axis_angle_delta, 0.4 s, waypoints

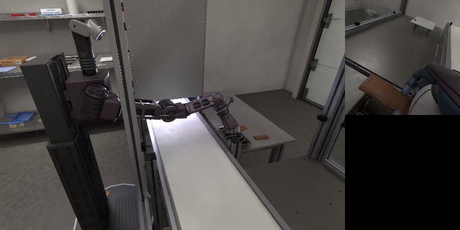R 706 -136 41, 40 10 -91, 6 -99 -8, 17, tips 14 16 90, 15 54 92, 5 37 57, -8 35 51, -18 33 46. Camera 215 -877 601, 19 86 -47, 97 -23 -3

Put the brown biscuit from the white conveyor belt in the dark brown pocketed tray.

position: 0.0 0.0 -2.9; gripper: 1.5; thumb: 0.0 0.1 0.0; index: 0.0 -0.3 0.0; middle: 0.0 0.0 0.0; ring: 0.0 0.0 -0.1; little: 0.0 0.0 0.0
